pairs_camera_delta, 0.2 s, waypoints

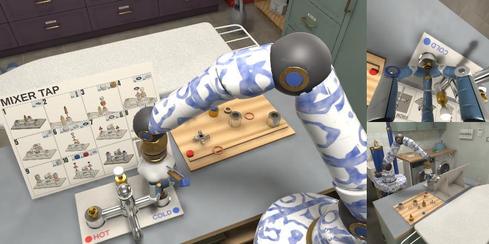R -63 175 905, 2 68 73, -94 26 -21, 6, tips 0 -11 132, 9 5 131, -10 5 132. Base. Camera 853, -3 -68 -73

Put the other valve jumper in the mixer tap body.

position x=+0 y=+2 z=+2 rotation rx=+0.0 ry=+0.0 rz=+0.0 grip=-6 thumb thumb_x=+0 thumb_y=+12 thumb_z=-9 index index_x=-14 index_y=-11 index_z=-13 middle middle_x=+17 middle_y=-8 middle_z=-14
